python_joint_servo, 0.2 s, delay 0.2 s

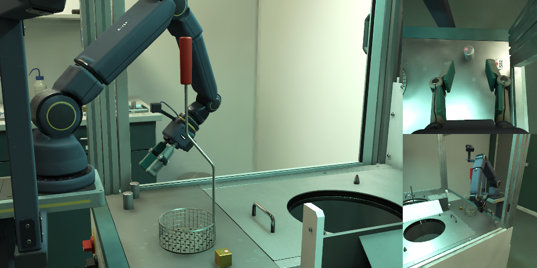R joints -13 44 18 105 6 74 22, 323 176 100, -71 -6 -70, -8 100 0, 50. Camera 107 -867 425, 31 92 -22, 95 -32 0
arm.servo_j([-0.228, 0.776, 0.317, 1.834, 0.107, 1.293, 0.390])
arm.gripper.move(0.050)

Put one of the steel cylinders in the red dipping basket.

arm.servo_j([-0.234, 0.793, 0.315, 1.844, 0.102, 1.270, 0.386])
